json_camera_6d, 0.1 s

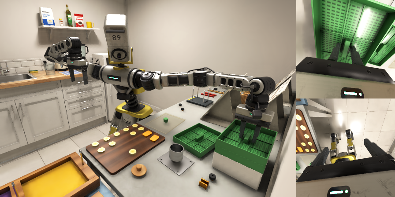R -400 -103 918, 0 94 35, -83 -19 52, 110. L 391 151 620, -1 94 35, -72 -25 65, 34. Base. Camera 486, 0 -94 -35
{"right": {"position": [-0.400, -0.103, 0.918], "rotation": [-0.551, 0.288, -0.784, -0.835, -0.194, 0.515], "gripper": 0.110}, "left": {"position": [0.391, 0.151, 0.620], "rotation": [-0.695, 0.247, -0.675, -0.719, -0.246, 0.650], "gripper": 0.034}, "base": [0.000, 0.000, 0.000]}

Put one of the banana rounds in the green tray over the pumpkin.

{"right": {"position": [-0.400, -0.103, 0.918], "rotation": [-0.551, 0.288, -0.784, -0.835, -0.194, 0.515], "gripper": 0.110}, "left": {"position": [0.391, 0.149, 0.619], "rotation": [-0.695, 0.247, -0.675, -0.719, -0.247, 0.650], "gripper": 0.034}, "base": [0.000, 0.000, 0.000]}
